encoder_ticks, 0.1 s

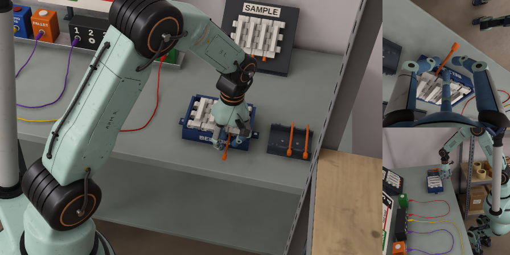R joints -11 19 109 -3 43 -125, 432 86 63, 0 0 -100, -75 67 0, 27, tips 0 -22 146, 18 11 147, -18 11 147. Torso joints 237. Base. Camera -173 -670 1054, 39 60 -70, 86 -51 4
1922,2263,3286,2014,2540,623,27,0,-22,146,18,11,147,-18,11,147,237,0,0,2048

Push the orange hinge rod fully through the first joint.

1939,2223,3341,2017,2524,514,29,0,-22,146,19,11,147,-20,11,147,237,0,0,2048
